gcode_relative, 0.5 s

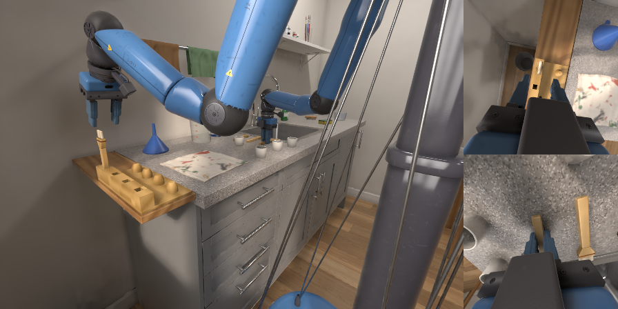R 494 -350 924, 0 0 -100, 99 -12 0, 15. L 546 371 1105, 43 1 -90, 2 -100 0, 45. Base. Camera -110 573 1199, 64 -70 -31, -74 -68 1

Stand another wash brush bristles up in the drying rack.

T1 G91 G1 X0.2 Y0.9 Z17.8 A0.4 B0.0 C-0.5 S0.0
T2 G91 G1 X-1.7 Y-5.0 Z-0.3
